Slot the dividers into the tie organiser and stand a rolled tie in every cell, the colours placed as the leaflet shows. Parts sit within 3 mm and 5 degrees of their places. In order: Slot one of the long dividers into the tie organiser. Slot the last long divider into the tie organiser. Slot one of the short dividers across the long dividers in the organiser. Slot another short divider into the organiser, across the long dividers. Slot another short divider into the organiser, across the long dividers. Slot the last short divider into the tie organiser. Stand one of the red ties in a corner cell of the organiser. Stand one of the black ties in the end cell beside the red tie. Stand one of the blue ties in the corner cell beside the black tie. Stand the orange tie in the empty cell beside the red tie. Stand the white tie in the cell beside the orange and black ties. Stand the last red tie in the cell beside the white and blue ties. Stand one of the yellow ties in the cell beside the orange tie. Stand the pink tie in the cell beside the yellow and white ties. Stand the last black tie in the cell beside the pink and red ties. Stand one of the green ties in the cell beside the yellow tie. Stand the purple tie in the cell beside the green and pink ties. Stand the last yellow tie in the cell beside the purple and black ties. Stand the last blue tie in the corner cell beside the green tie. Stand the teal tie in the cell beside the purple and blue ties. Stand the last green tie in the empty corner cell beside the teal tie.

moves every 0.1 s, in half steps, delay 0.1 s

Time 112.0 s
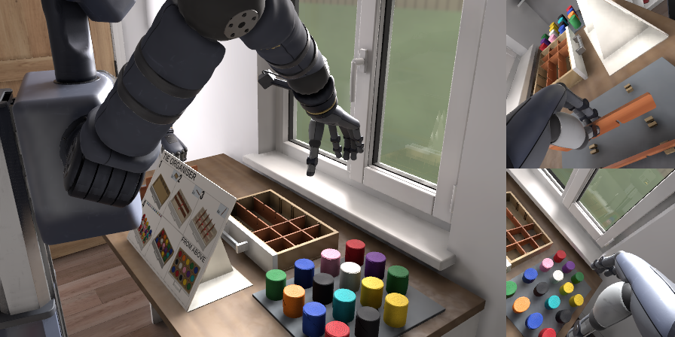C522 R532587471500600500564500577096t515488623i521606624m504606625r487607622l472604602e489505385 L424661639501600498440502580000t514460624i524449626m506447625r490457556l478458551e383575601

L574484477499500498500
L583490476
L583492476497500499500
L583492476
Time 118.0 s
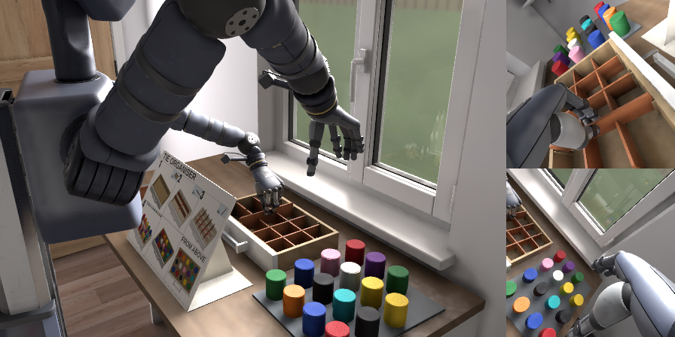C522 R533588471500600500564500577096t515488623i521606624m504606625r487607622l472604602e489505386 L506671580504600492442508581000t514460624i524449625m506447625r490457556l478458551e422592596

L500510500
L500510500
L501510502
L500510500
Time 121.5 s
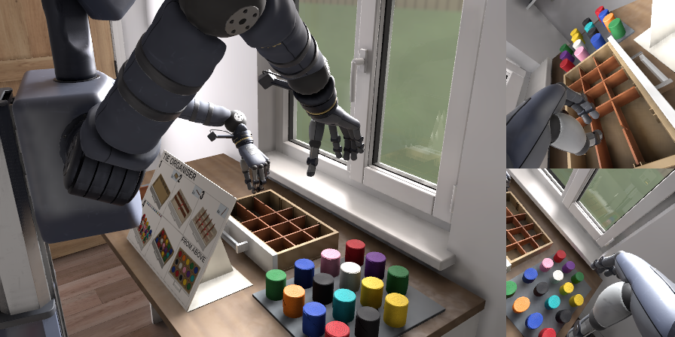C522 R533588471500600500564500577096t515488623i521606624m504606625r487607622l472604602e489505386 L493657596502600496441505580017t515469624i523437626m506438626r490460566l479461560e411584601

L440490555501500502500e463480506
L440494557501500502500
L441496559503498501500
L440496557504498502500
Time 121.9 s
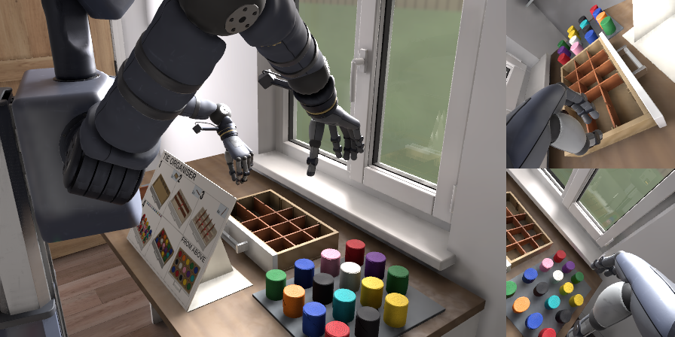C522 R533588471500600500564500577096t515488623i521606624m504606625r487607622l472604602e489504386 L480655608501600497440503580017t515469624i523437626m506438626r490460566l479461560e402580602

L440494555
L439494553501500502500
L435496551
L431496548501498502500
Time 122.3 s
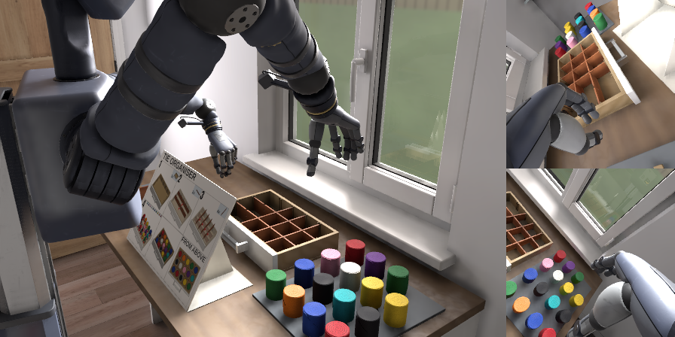C522 R533588471500600500564500577096t515488623i521606624m504606625r487607622l472604602e489504386 L466654621501600499440501580017t515469624i523437626m506438626r490460566l479461560e395578602

L430494547
L428494543
L427494542
L427496542
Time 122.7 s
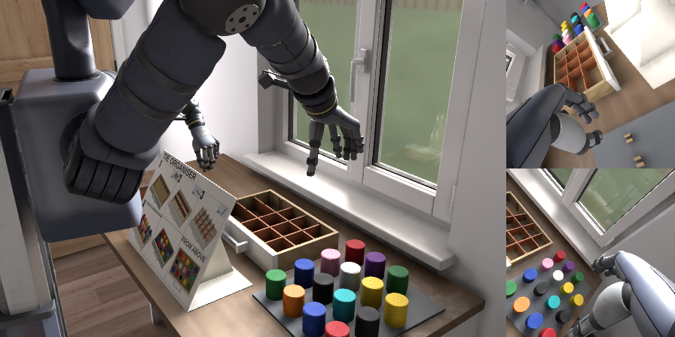C522 R533588471500600500564500577096t515488623i521606624m504606625r487607622l472604602e489504386 L450653631500600499439501579017t515469624i523437626m506438626r490460566l479461560e389575602

L427496542
L426496540
L425496538
L425498536
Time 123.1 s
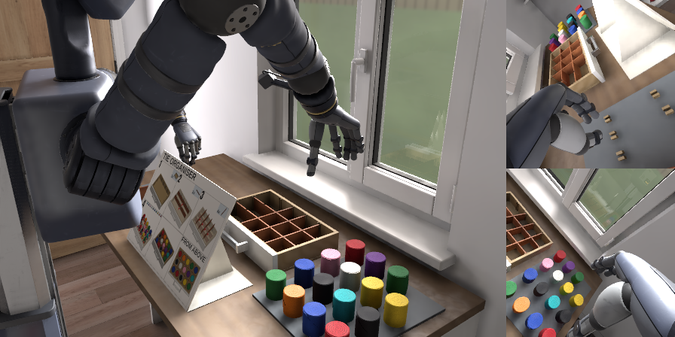C522 R533588471500600500564500577096t515488623i521606624m504606625r487607622l472604602e489504386 L434652640500600499439501579017t515469624i523437626m506438626r490460566l479461560e385574601

L430498532
L436500531
L445500525
L456500520
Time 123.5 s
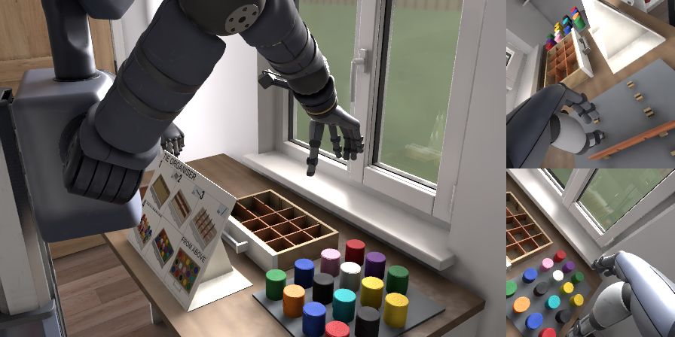C522 R533587471500600500564500577096t515488623i521606624m504606625r487607622l472604602e489504386 L419651647501600499439501579017t515469624i523437626m506438626r490460566l479461560e384575601

L475500512
hold
L499500498
hold
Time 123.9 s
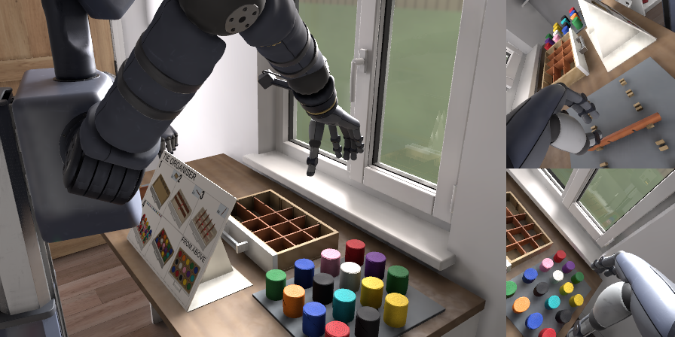C522 R533588471500600500564500577096t515488623i521606624m504606625r487607622l472604602e489504386 L414651649500600499439501579017t515469624i523437626m506438626r490460566l479461560e386577601

L500500500
R500510500e500510500 L500510500e500510500
R500526500e500526500 L500526500e498524501
R500540500e500540500 L500540500e500538500
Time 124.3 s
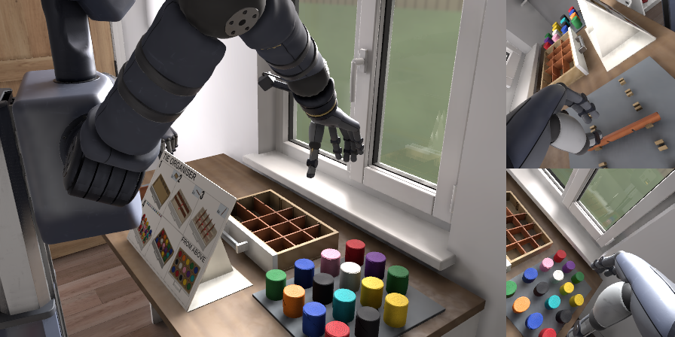C522 R533589471500600500564500577096t515488623i521606624m504606625r487607622l472604602e489505386 L414653649500600499439501579017t515469624i523437626m506438626r490460566l479461560e386577601

R500550500e501542502 L500548500e502548499
R500552500e502540503 L502550499e504548499
R500544500e501540502 L500544500e503542501
R499538498e499540498 L500538500e500540500
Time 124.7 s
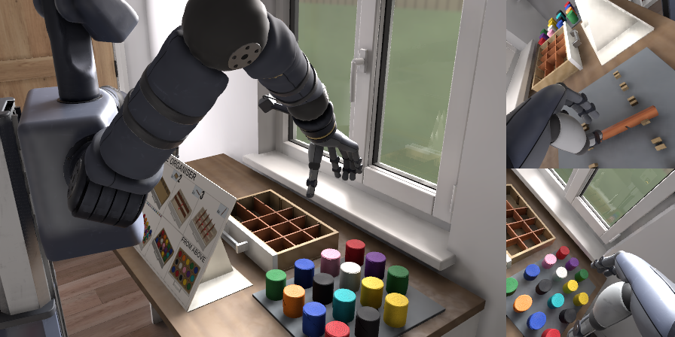C522 R533600471500600500564500577096t515488623i521606624m504606625r487607622l472604602e489514387 L414664649500600499439501579017t515469624i523437626m506438626r490460566l479461560e386587601

R499528498e497540495 L500530500e493534500
R500514500e497528495 Le493518500
Re501510497
hold
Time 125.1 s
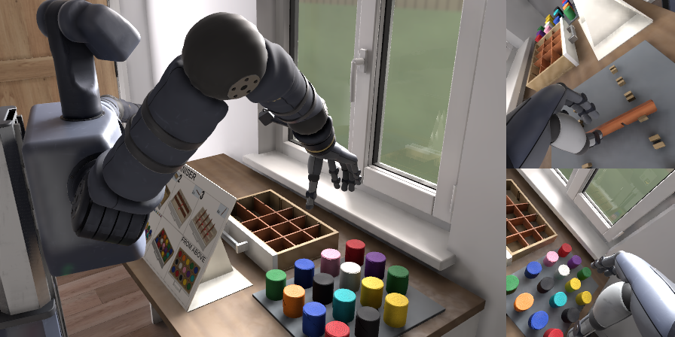C522 R533605471500600500564500577096t515488623i521606624m504606625r487607622l472604602e489522386 L414669649500600499439500579017t515469624i523437626m506438626r490460566l479461560e386594601

hold
hold
L500506500
L499510498
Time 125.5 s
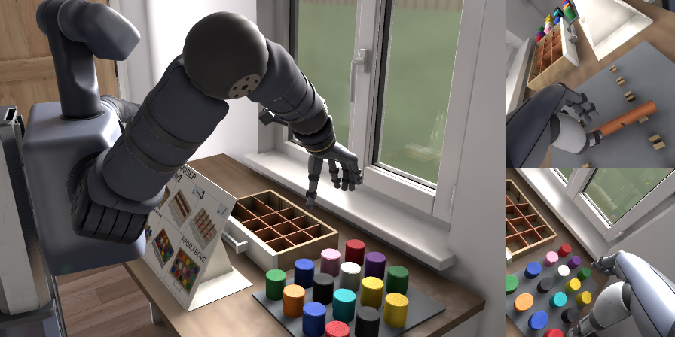C522 R533605471500600500564500577096t515488623i521606624m504606625r487607622l472604602e489522386 L414669649500600499439501579017t515469624i523437626m506438626r490460566l479461560e386594601

L499516498
L499520498
L501522497
L502520499
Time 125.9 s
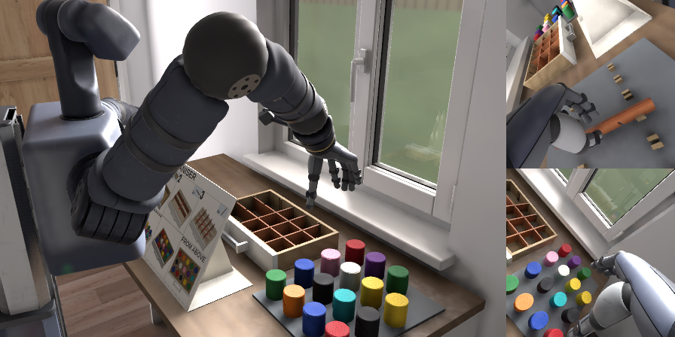C522 R533605471500600500564500577096t515488623i521606624m504606625r487607622l472604602e489522386 L414673649500600499439501579017t515469624i523437626m506438626r490460566l479461560e387596601

L500516500
L500512500
hold
hold
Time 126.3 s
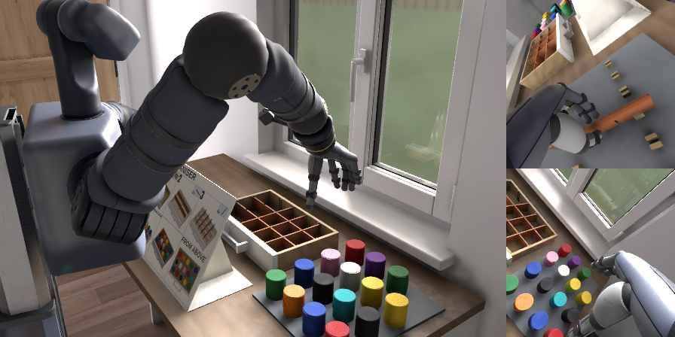C522 R533605471500600500564500577096t515488623i521606624m504606625r487607622l472604602e489522386 L414676649500600499439501579017t515469624i523437626m506438626r490460566l479461560e389599601

hold
Lt500495500i500506500m500506500
hold
Lt500495500i500506500m500506500
Lt500495500i500506500m500506500
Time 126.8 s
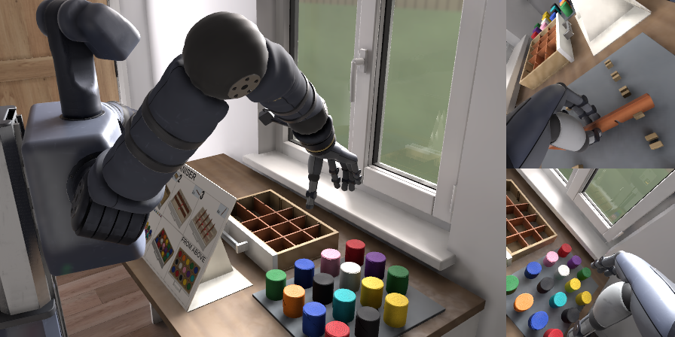C522 R533605471500600500564500577096t515488623i521606624m504606625r487607622l472604602e489522386 L414676649500600499439501579007t515465625i523442626m506443626r490460566l479461560e389599601

Lt500495500i500506500m500506500
Lt500497500i500505499m500502499
Lt501485494i498508496m499508495r500499499l500500499
Lt504469485i497514493m499514491r500500497l500500497
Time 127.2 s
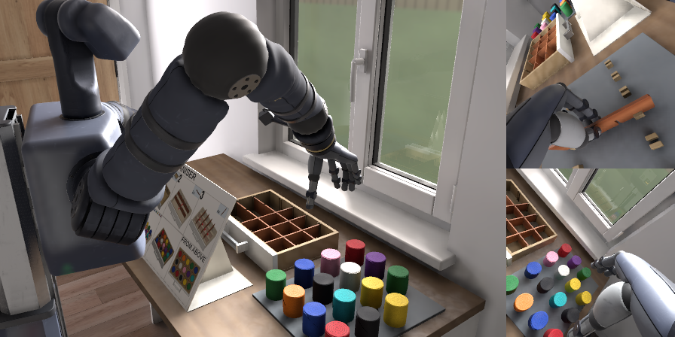C522 R533605471500600500564500577096t515488623i521606624m504606625r487607622l472604602e489522386 L414676649500600499439501579001t515463625i524448626m506446626r490460566l479461559e389599601

Lt506459475i495519489m498520487
Lt506461477i495519490r500500497l501500497
Lt505461476i493520490m496520487r500500497l501499497
Lt506461477r500500497
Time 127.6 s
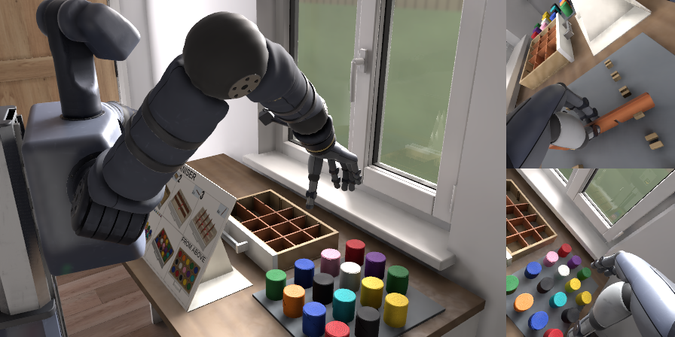C522 R533605471500600500564500577096t515488623i521606624m504606625r487607622l472604602e489522386 L414676649500600499439501579000t515460624i523448625m507447625r490460562l479461556e389599601

Lm497521487r500500497l500500498
R499496498 L500496500r500500497l500500498
R499482498e500482500 L500482500e498482501
R500466500e499462503 L500464500e500464500
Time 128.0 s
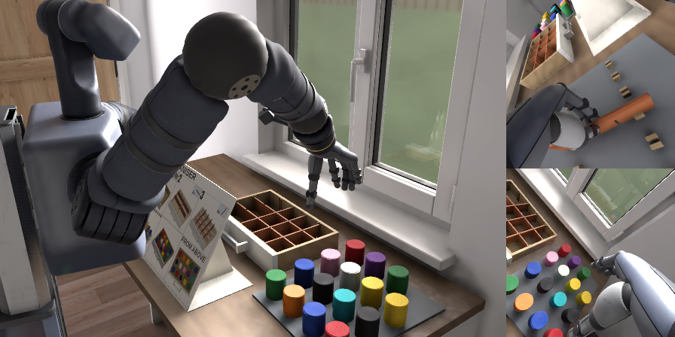C522 R533604471500600500564500577096t515488623i521606624m504606625r487607622l472604602e489522386 L414675649500600499439501579000t515460624i524448625m507447625r490460559l479460553e389599601

R500454500e500456500 L498454501r500499498l500499499e497454499
R499448498e498460494 L500448500e491450501
R500450500e499460496 L502452499e493452500
R502458499e500460500 L500458500r499499499l500499499e498458501
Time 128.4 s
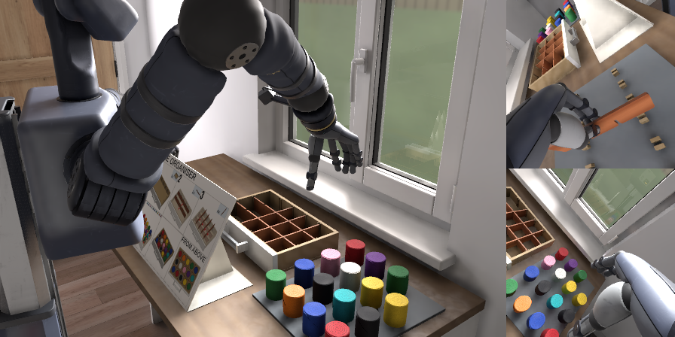C522 R533594471500600500564500577096t515488623i521606624m504606625r487607622l472604602e488513385 L414665649500600500439500579000t515460624i524448625m507447625r491459557l479459552e388589601

R500468500e501462502 L500466500e503464501
R500478500e504462507 L500478500e509474499
Lr500498499
hold
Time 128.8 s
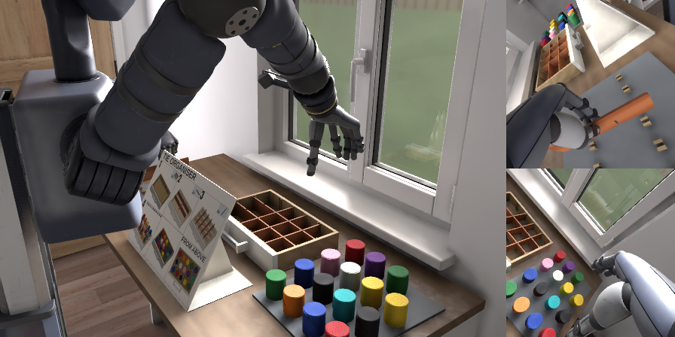C522 R533587471500600500564500577096t515488623i521606624m504606625r487607622l472604602e489505386 L414658649500600500439501579000t515460624i524448625m507447625r490459556l478458551e389581601

hold
R500498500
hold
L509496496
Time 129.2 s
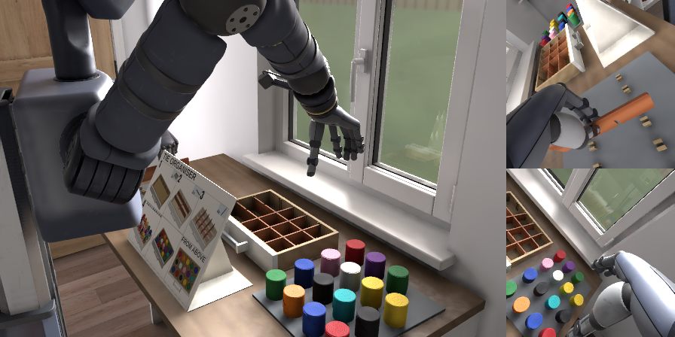C522 R533588471500600500564500577096t515488623i521606624m504606625r487607622l472604602e489504386 L414659649500600499439501579000t515460624i524448625m507447625r490457556l478458551e390581601

L531488489
L550482481
L561482476
L569482473
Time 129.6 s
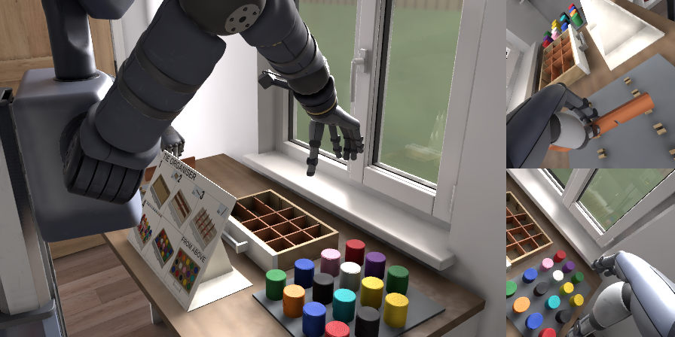C522 R533588471500600500564500577096t515488623i521606624m504606625r487607622l472604602e489504386 L422656646500600499439500579000t515460624i524448625m507447625r490457556l478458551e387578601

L575484469
L578488465499500498500
L578492462
L578494462499502498500
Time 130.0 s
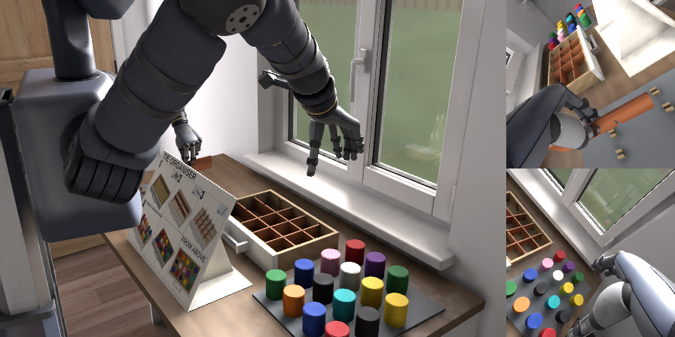C522 R533588471500600500564500577096t515488623i521606624m504606625r487607622l472604602e489504386 L439653639500600499439501579000t515460624i524448625m507447625r490457556l478458551e387576601

L578496462
L578496462497500499500t508461476
L575498462497500499500
L573498458
